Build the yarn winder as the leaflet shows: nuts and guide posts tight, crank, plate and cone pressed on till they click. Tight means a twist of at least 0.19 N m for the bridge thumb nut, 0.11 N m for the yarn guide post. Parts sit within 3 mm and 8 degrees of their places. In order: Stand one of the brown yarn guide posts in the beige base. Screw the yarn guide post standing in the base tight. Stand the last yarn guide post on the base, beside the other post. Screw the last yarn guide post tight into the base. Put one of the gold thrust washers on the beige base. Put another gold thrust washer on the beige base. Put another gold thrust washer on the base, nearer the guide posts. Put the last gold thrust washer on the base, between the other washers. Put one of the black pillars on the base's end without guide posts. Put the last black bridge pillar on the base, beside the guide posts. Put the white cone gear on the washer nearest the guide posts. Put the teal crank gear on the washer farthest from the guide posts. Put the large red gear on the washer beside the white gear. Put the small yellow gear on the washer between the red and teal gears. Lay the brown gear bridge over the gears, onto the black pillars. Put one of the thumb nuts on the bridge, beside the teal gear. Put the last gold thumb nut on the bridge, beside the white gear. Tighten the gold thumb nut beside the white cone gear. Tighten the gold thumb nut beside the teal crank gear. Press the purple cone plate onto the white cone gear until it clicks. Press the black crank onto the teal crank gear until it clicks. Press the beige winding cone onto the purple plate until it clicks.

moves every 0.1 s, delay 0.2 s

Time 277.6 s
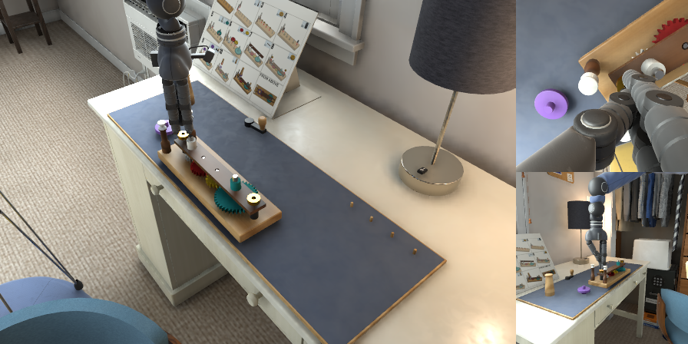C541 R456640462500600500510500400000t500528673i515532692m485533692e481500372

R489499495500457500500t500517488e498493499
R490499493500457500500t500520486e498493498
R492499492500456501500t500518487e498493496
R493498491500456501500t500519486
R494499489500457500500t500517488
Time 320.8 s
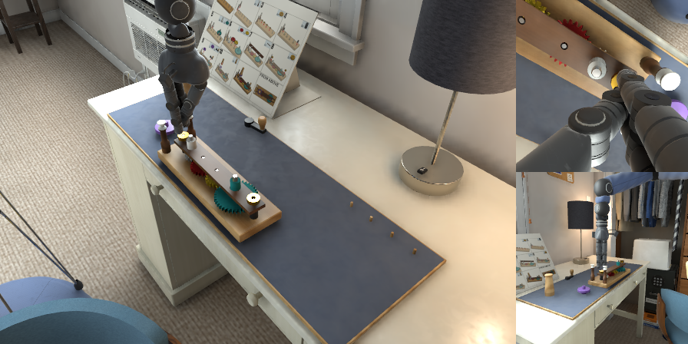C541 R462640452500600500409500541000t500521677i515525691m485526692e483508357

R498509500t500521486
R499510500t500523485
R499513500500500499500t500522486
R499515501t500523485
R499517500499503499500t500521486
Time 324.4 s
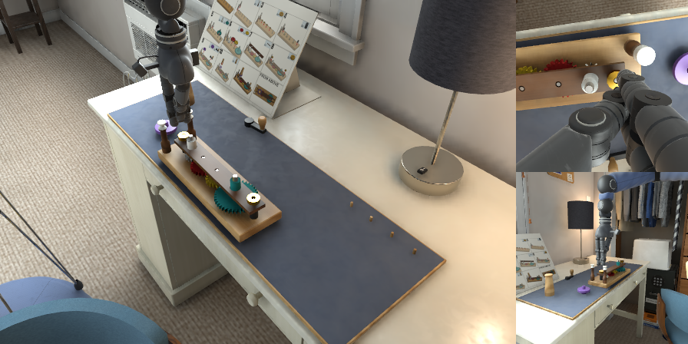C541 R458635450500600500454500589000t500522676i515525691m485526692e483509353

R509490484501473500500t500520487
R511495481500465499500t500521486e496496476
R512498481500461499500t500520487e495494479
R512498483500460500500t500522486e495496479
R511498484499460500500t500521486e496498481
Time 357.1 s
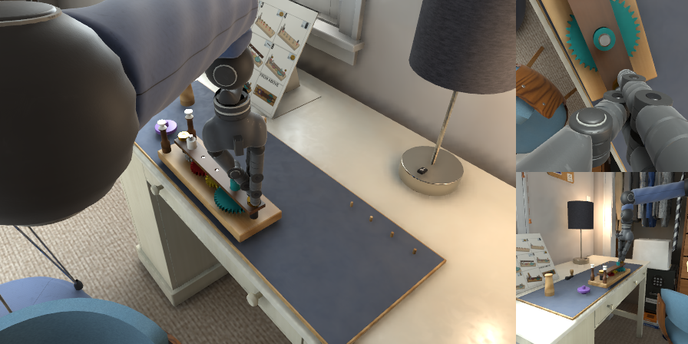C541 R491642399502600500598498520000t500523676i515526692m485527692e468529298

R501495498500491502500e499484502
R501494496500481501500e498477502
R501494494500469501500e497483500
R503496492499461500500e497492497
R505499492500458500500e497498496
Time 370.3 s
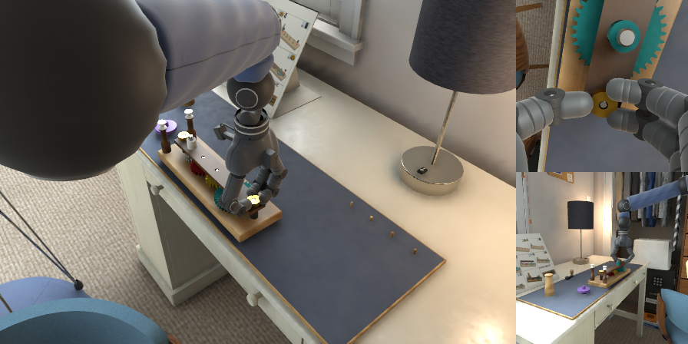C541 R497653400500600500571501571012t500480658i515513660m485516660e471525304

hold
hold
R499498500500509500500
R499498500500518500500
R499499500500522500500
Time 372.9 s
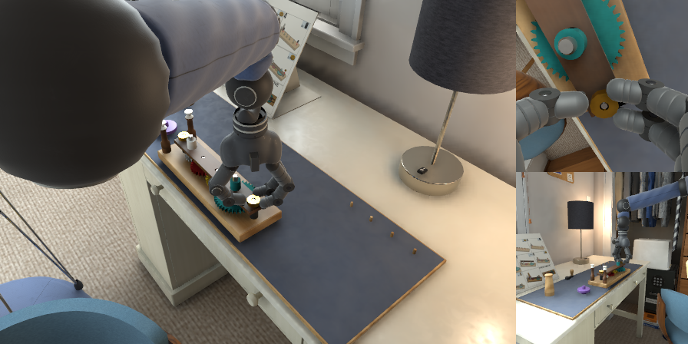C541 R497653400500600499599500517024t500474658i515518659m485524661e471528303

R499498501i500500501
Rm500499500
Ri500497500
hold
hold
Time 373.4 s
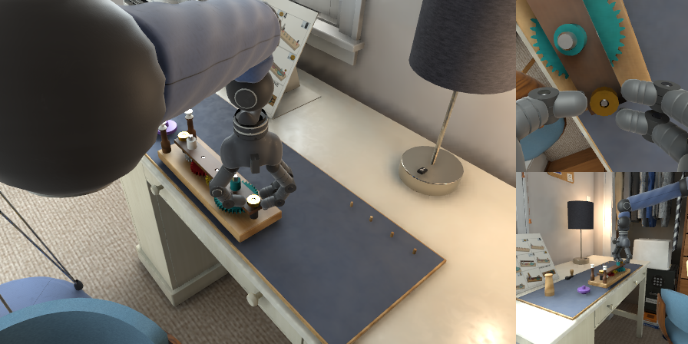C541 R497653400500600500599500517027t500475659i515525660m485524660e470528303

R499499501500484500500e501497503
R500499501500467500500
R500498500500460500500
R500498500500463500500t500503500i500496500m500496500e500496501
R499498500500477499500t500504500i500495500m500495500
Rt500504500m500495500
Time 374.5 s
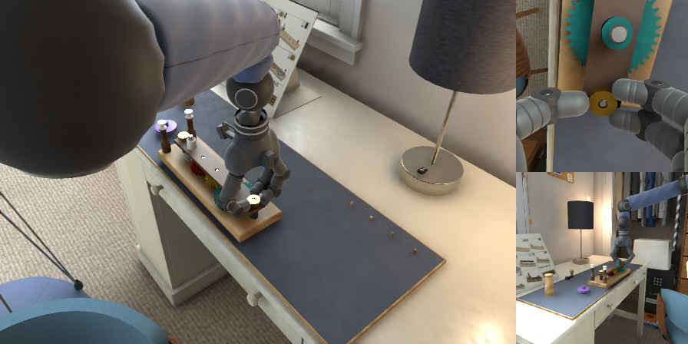C541 R498653400500600500572500569019t500475659i515517660m485516660e471525304

R498499500500526500500t500510496i500495497m500493497
R498499500500531500500t500513494i500492495m500489495e500505499
R499499501500530500500t500512494i500491495m500490495
R499498501500519500500t500509495i500493496m500491496
R499498501500508500500t500511495i500493496m500489495
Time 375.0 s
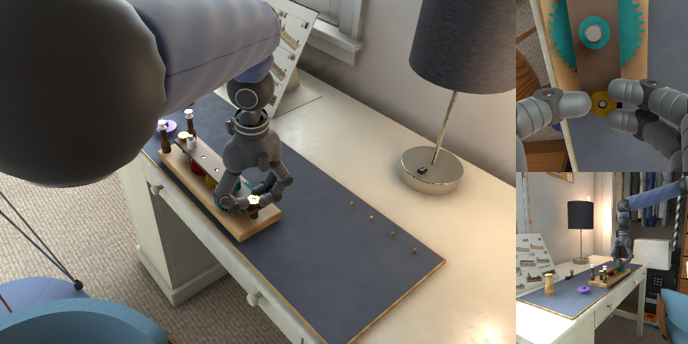C541 R498653400500600500590500543013t500479658i515514659m485515659e471527303

Rt500512494i500492496m500487494
Rt500513493i500491495m500486493
Rt500510495i500494496m500490495
Rt500503499i500498499m500496499
Rt500499500i500501500m500501500
Rt500498500i500503500m500502500
Rt500497500i500504500m500503500
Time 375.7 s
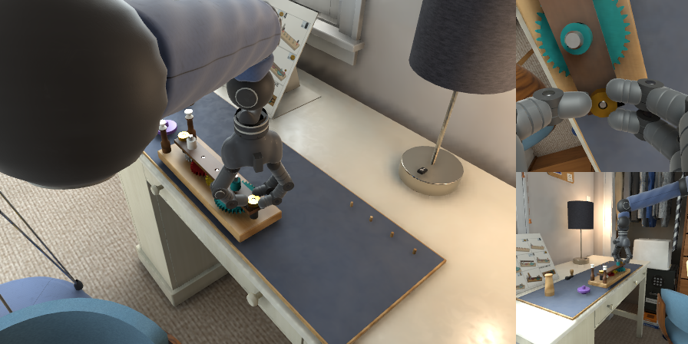C541 R497653401500600500596500527014t500479657i515513659m485517660e471528304

Rt500496500i500505500m500504500
Rt500495500i500510500m500506500
Ri500511501
Rt500500501i500506501
Rt500502501
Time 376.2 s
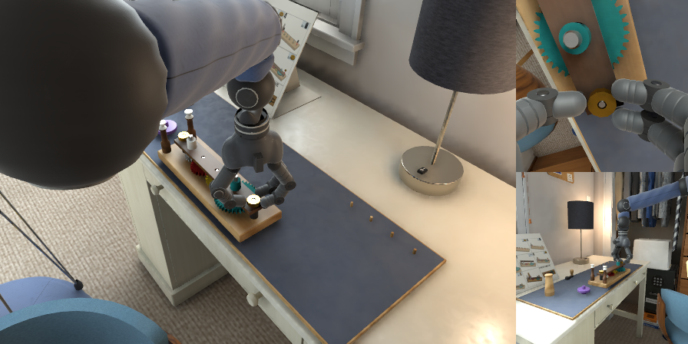C541 R498653400500600500596500527025t500473658i515519659m485522660e471528303

Ri500499500
hold
hold
R499491500
R499485500
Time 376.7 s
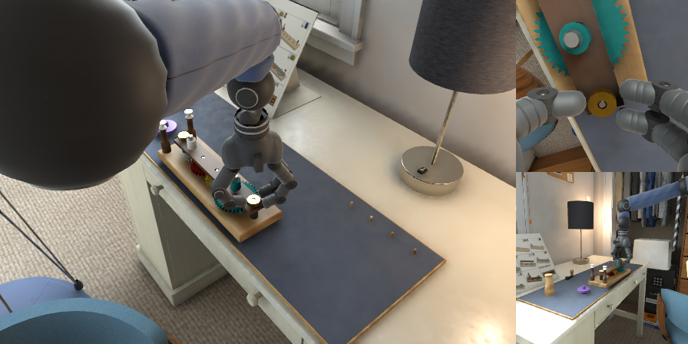C541 R498653400500600500596500527028t500474659i515525660m485525660e471528303

R498487501
hold
hold
R499499500
hold
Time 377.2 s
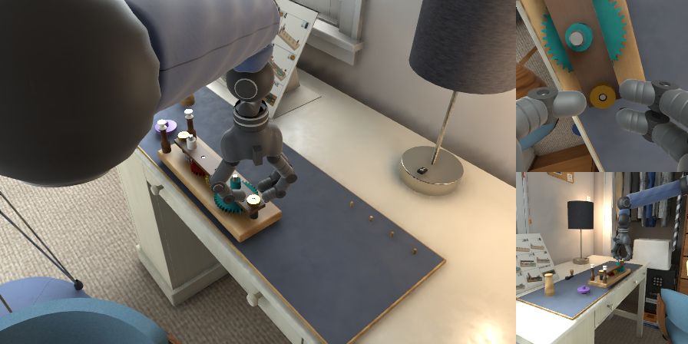C541 R498649400500600500596500527028t500474659i515525660m485525660e470526303

hold
Rt500498503i500502503m500502503
Rt500488511i500516513m500516513
Rt500460520i500540519m500540519
Rt500447516i500550515m500550515
Rt500451505i500543505m500543505
Rt500472498m500524499
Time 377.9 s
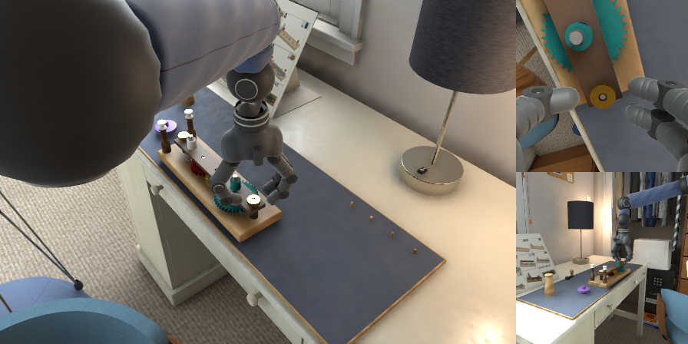C541 R498649400500600500596500527081t500449676i515552678m485552678e470526303

Rt500487497i500515497m500515497
Rt500495499
Ri500505499m500505499
Ri500502500
R497495503500498500500t500509500i500490500m500491500
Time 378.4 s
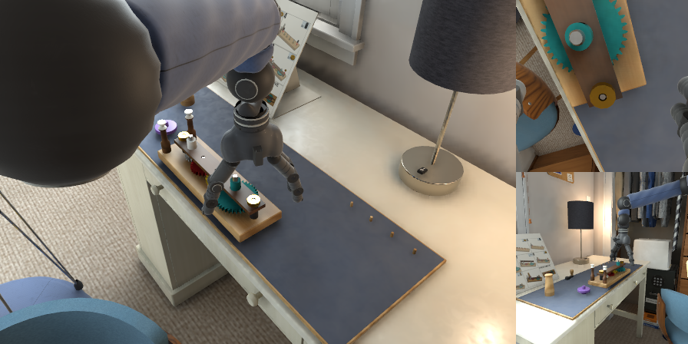C541 R498649400500600500596500527152t500408677i515589678m485589678e470526303

R494488507500496500500t500512500i500487500m500487500
R488483516500490500500t500511500i500488500m500489500e504490511
R480483528500482500500t500509500i500489500m500489500e509489522
R475484537499474500500t500507500i500488500m500488500e513489530
R470484541499467500500t500506499i500488500m500489500e514488535
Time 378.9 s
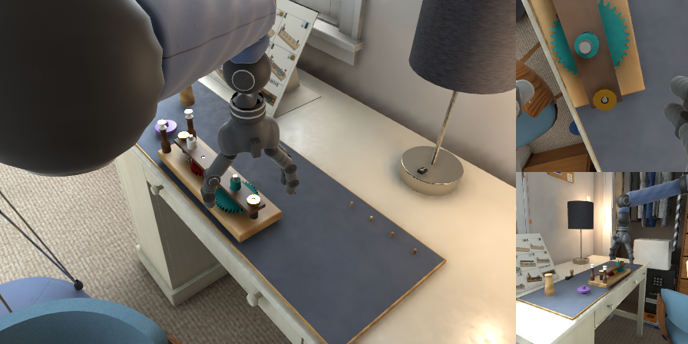C541 R494644405500600500593500537134t500420677i515577678m485577678e472522307

R469483543500463500500t500506499i500489500m500489500e512486535
R469483543501461500500t500507500i500488500m500488500e511487537
R471484541500461500500t500508500i500488500m500488500e510486537
R473485540500460501500t500509500i500488500m500488500e509486538
R473487539500460501500t500509500i500489500m500488500e508489538
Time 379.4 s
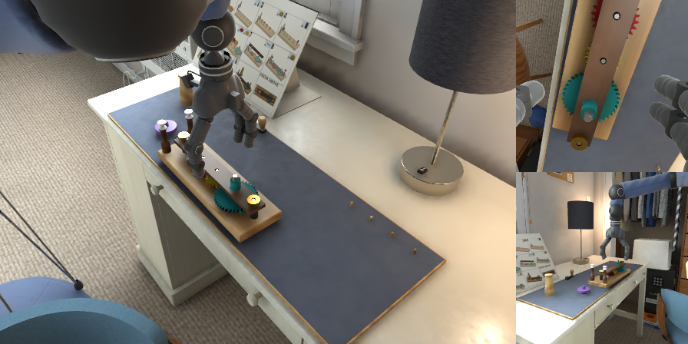C541 R479636427501600500551500586105t500431677i515558678m485559678e479514328

R472485538500461500500t500509500i500495500m500495500e507489537
R471486538500461500500t500509500i500496500m500495500e505487540
R471487539500460501500t500510500e504487540
R471489540500460501500t500509500e503489542
R470492541500461500500t500504499i500494499m500494499e502491545
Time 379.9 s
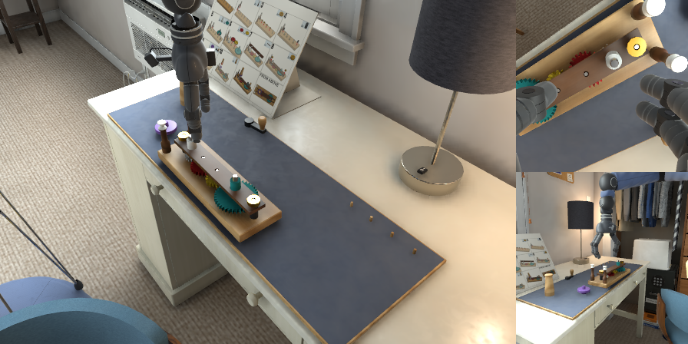C541 R466630446501600500486501599082t500444677i515548678m485548678e482507346

R469497543500461500500t500502500i500499500m500499500e501494548
R467501545500462500500t500506500i500496500m500496500e500497551
R468510543501464501500t500502500i500502500m500502500e498503552
R471522539501468501500i500502500m500502500e498511550
R477533531501476500500
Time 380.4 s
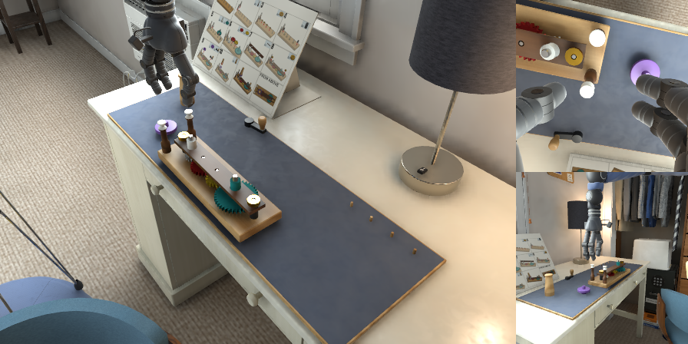C541 R448628471501600500419501558067t500454677i515543678m485543678e482502380

R485539521501488500500
R490537510501496500500
R495530504
R497518501
R498507500
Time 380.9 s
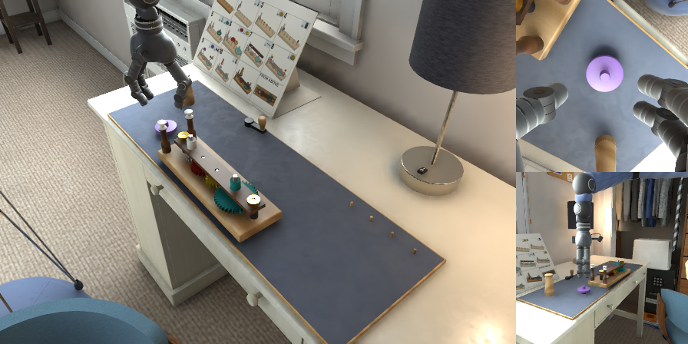C541 R440645483500600500405500532069t500453676i515545678m485545678e482512396

hold
hold
hold
hold
hold
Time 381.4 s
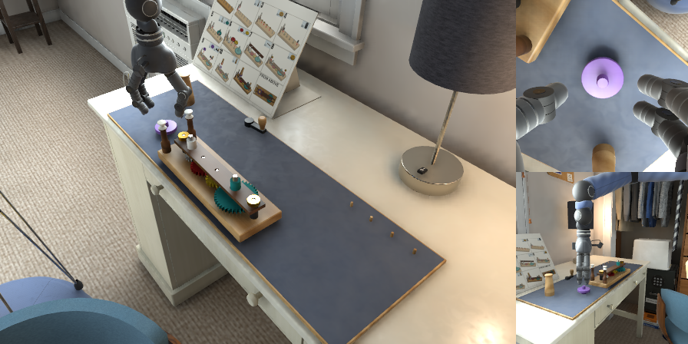C541 R439650483500600501405500532069t500453676i515545678m485545678e483516396

R499500500
hold
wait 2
R499509500e500505503
R499520500
R499524500
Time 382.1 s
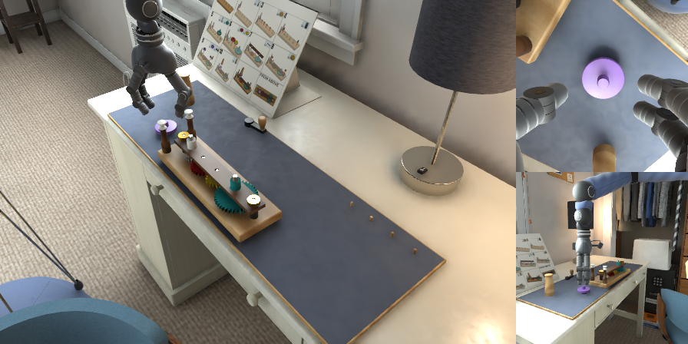C541 R439650483500600501405500532069t500453676i515545678m485545678e483516396

R499522500
R499516500
R498511500
R498505500
R499503500
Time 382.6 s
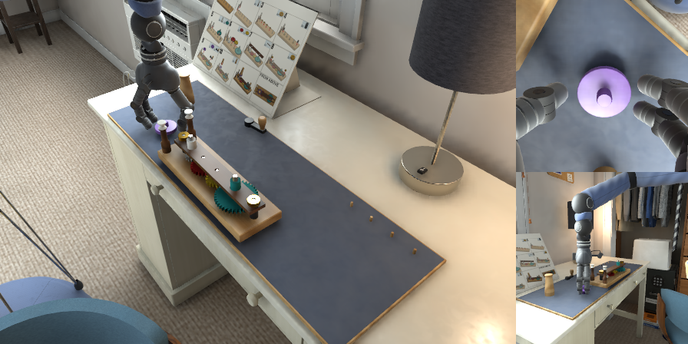C541 R439662483500600500405500532069t500453676i515545678m485545678e483525399

hold
hold
Rt500504500i500496500m500496500
Rt500512500i500488500m500488500
Rt500512500i500488500m500488500
Rt500502500i500499500m500499500
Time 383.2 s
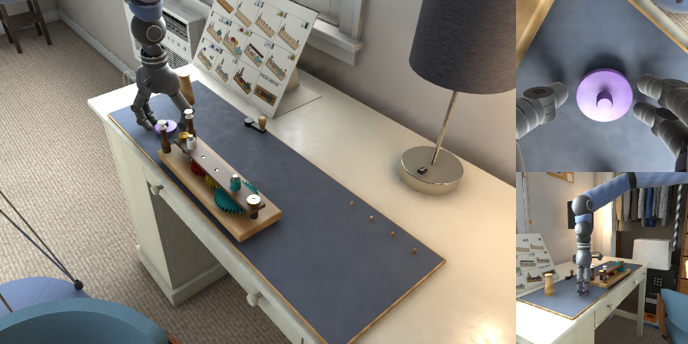C541 R439663483500600501405500532068t500454676i515545678m485545678e483525399

Rt500507499i500495499m500495499
Rt500514496i500490497m500489497
Rt500520494i500484496m500483496
R498495500i500486497
R498491500t500519495i500485497m500484497
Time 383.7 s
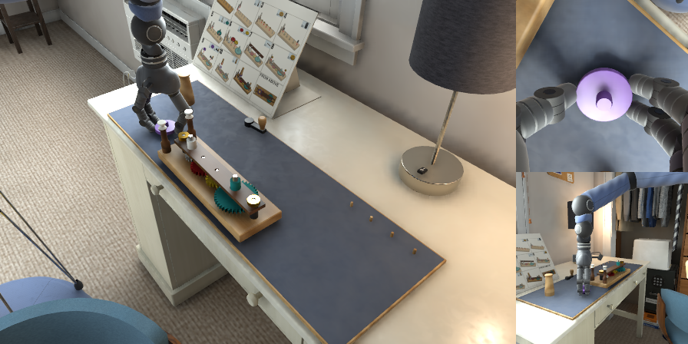C541 R439663483500600501405500532049t500464676i515535677m485536678e483525399

R499485500
R499482501e498487499
R499487501
hold
hold
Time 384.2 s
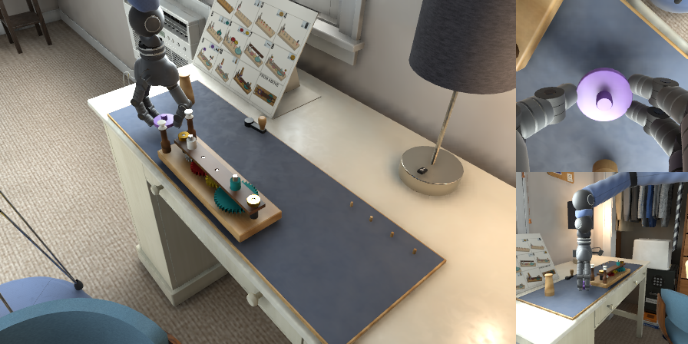C541 R439657483500600501405500532048t500465676i515535677m485535678e483521398

hold
R499488500
R500476498500499500500
R504465493500494500500
R508461487500487500500
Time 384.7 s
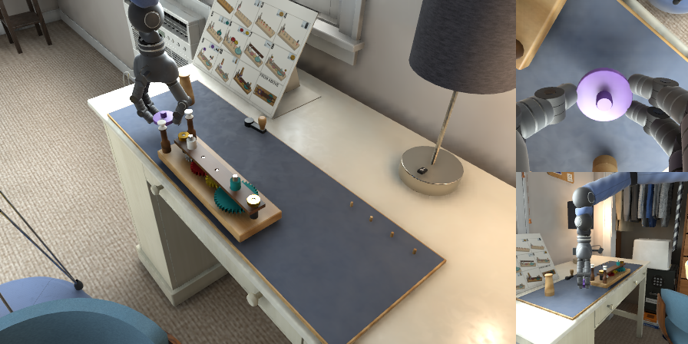C541 R440654483500600501405500532048t500465676i515535677m485535678e483519397

R515460478500479500500e498467466
R520465470500471500500e497467458
R524473464500466500500
R526481460500465500500
R527486459500466500500
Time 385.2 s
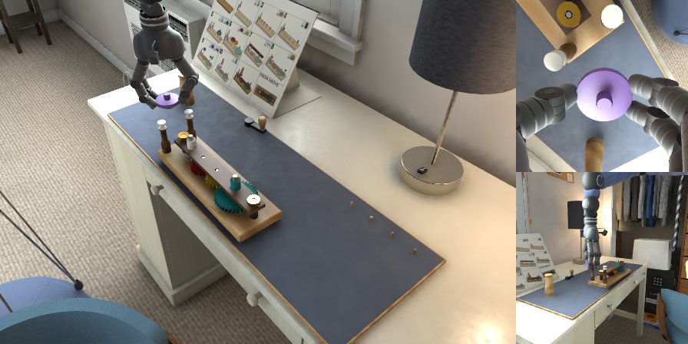C541 R449634469500600502401500489048t500465676i515535677m485535678e482501376

R526491459499468500500e496492451
R522499464499475500500e496496461
R517507472499483500500
R510513485500491500500
R504515494
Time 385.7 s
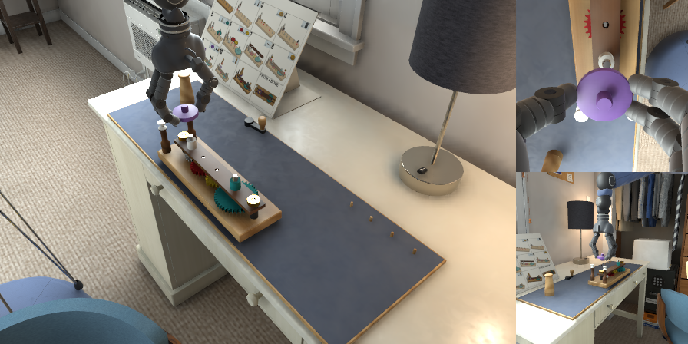C541 R462632449498600502419500441048t500465676i515535677m485535678e480498353

R500509499
hold
hold
hold
hold
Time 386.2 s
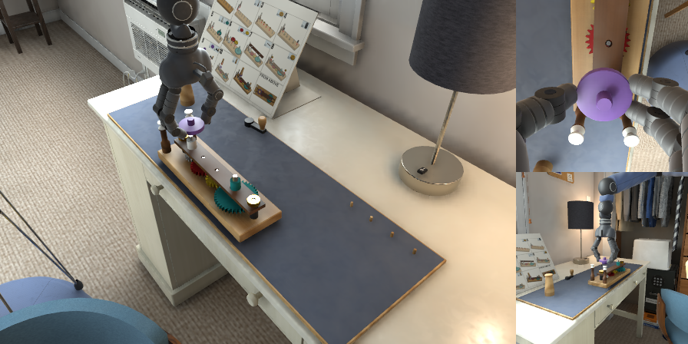C541 R463636447498600502420500439048t500465676i515535677m485535678e481501351

R497502500
R496504500
R496505500
R497504500
R498505500
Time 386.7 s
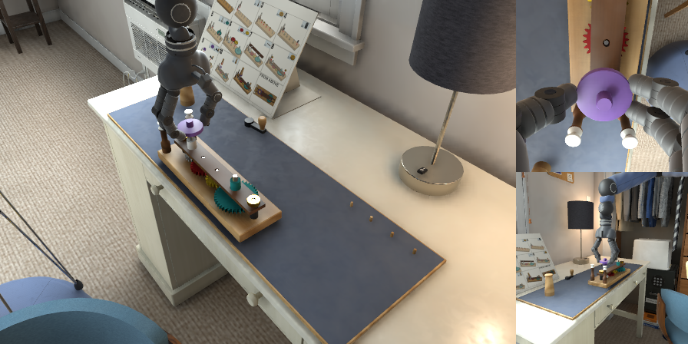C541 R462638447498600502420500439048t500465676i515535677m485535678e481502351

R499505500
R499503501
hold
hold
hold
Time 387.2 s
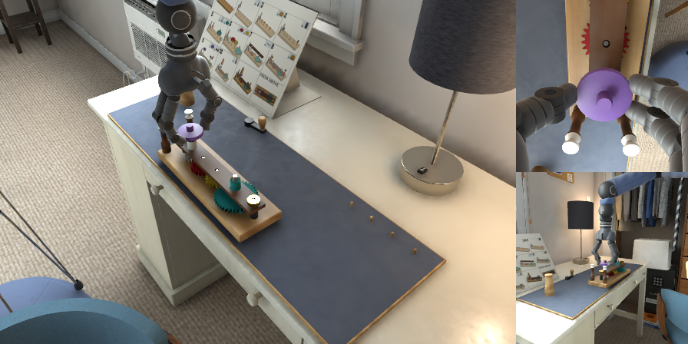C541 R462641447498600502420500439048t500465676i515535677m485535678e482504352

hold
R498501500
R498504500
R499505500
R499504500
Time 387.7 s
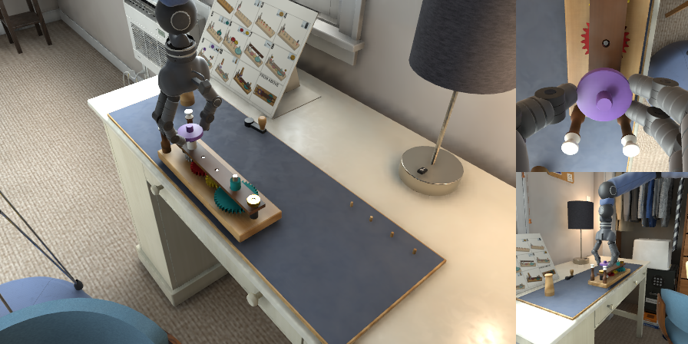C541 R462642447498600502420500439048t500465676i515535677m485535678e482505352

R499505500
R499505500e500502503
R500503500e500500501
R500500500e500501499
R499497500e500501497
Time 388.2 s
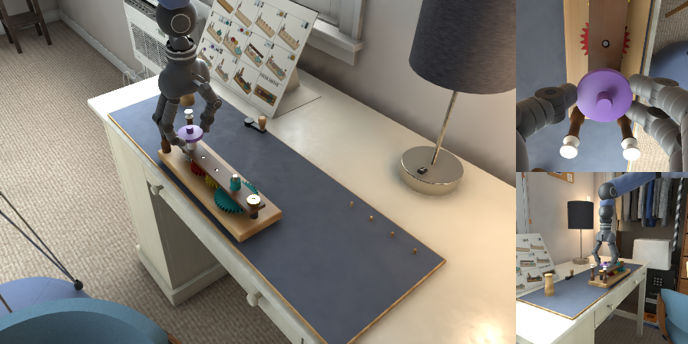C541 R462642447498600502420500439048t500465676i515535677m485535678e482504353

R499494500e499500497
hold
hold
hold
hold
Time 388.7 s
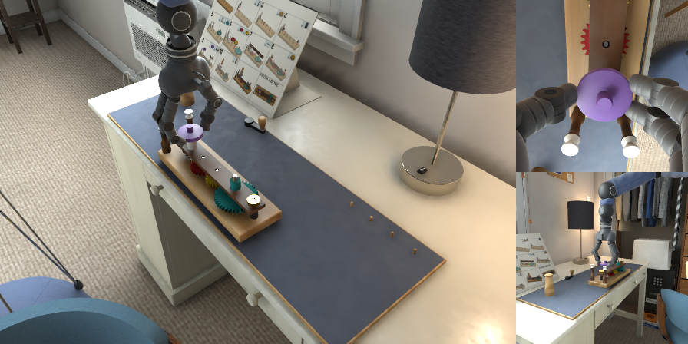C541 R462641447498600502420500439048t500465676i515535678m485536678e482504352

R499501501
R499503501
hold
R498498501t500514497i500489498m500487497
Rt500505499i500496499m500496499
Rt500499500i500501500m500501500
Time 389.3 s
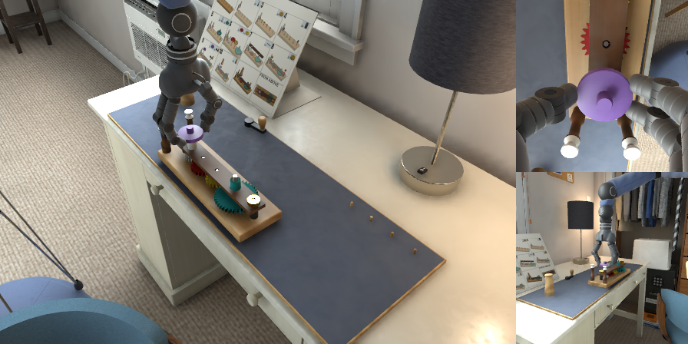C541 R462642447498600502420500439048t500465676i515535678m485536678e482504353

Rt500498500i500502500m500502500
Rt500497500i500503500m500503500
Rt500497500i500504500m500504500
R499499500t500493500i500507500m500506500
Ri500505500
Rm500503500
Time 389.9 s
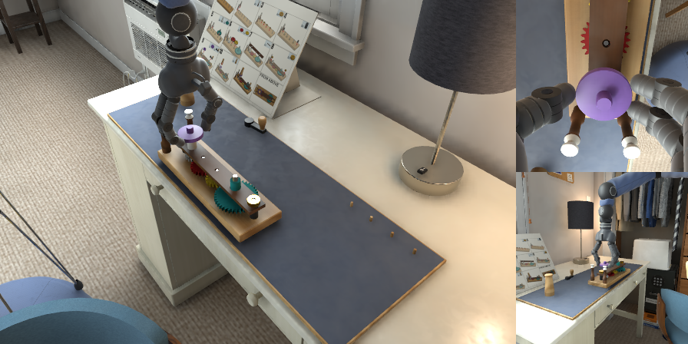C541 R462642447498600502420500439055t500461676i515538678m485539678e482504353

hold
hold
hold
R498489500
R500479502t500504500i500496500m500496500
R506473511500499500500t500512500i500488500m500488500
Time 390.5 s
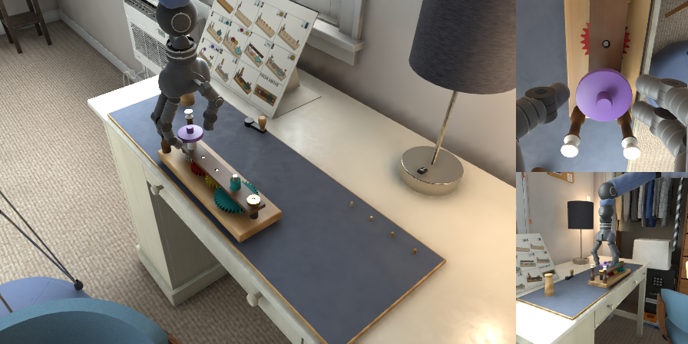C541 R462642447498600502420500439065t500455676i515543678m485543678e482504353

R514476522499498500500m500488500
R522491534499496500500t500507500i500494500m500493500e501494530
R528508542499495499500t500505499i500497499m500496499e504504540
R531518544500494499500t500503500i500498500m500497500e505512543
R531520542500493499500t500504499i500497500m500496499
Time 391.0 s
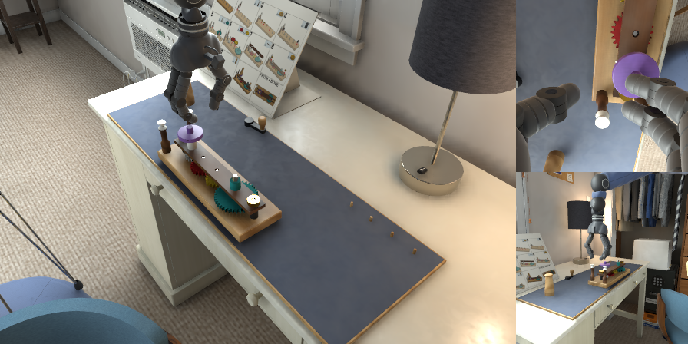C541 R470633458498600501423499436044t500466676i515533678m485532678e481499359

R530520541500493498500t500511497i500492498m500491498
R529521541501493498500t500500501i500500501m500499500
R527520539501494498500t500505499i500496499m500496499
R525518534501495498500t500495502i500501501m500503501e499517537
R519514527t500497501m500502501e498512530
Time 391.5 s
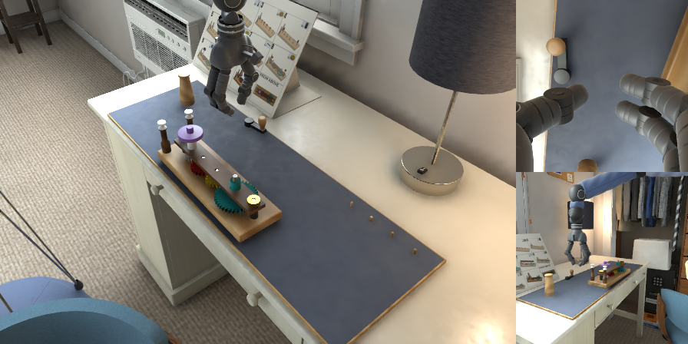C541 R487645480498600500432499427032t500473675i515528677m485526677e482506382

R513510520501498499500
R506504510i500501501
hold
R499499500
R499499501500500499500
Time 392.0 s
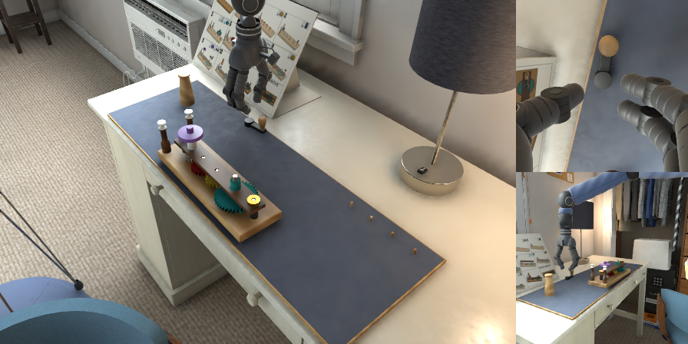C541 R495651491499600500435500424036t500470676i515529678m485528678e482511396

R499501501500501499500
R498510501500508500500
R497520500500515500500
R498525500500516500500
R498524500500513500500
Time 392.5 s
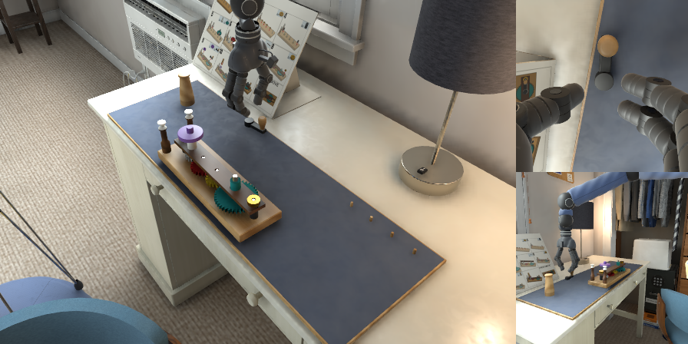C541 R495654491500600500429500429036t500470676i515529678m485528678e482513396

R498517500500507499500
R498510500
R499504501
R499503501500500500500
hold
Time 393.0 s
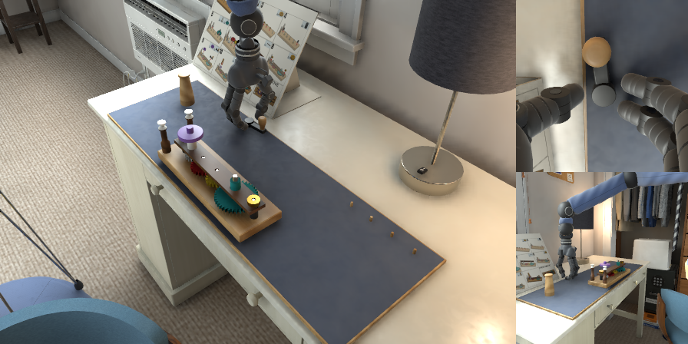C541 R494664491500600500419500441036t500470676i515529678m485528678e483522397

hold
R498501499
Rt500504500i500496500m500496500
R498501499t500512500i500488500m500489500
Rt500504499i500497500m500498500
Rt500509497i500491498m500492498
